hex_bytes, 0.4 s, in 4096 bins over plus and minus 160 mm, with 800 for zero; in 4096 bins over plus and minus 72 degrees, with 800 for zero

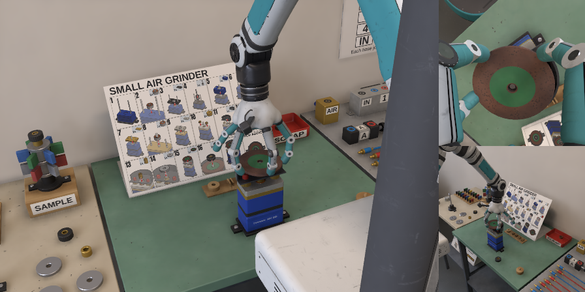R 61 594 887, 6 99 -16, -34 17 92, 158, tips 0 -53 145, 53 -15 147, 69 95 130, -69 95 129, -51 -15 147. Base. Camera 775, -3 53 85, 100 5 0

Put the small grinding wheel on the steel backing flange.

7FF7FA8128087FE7FB0008008307F3800800800800800800800800800800800800800800800
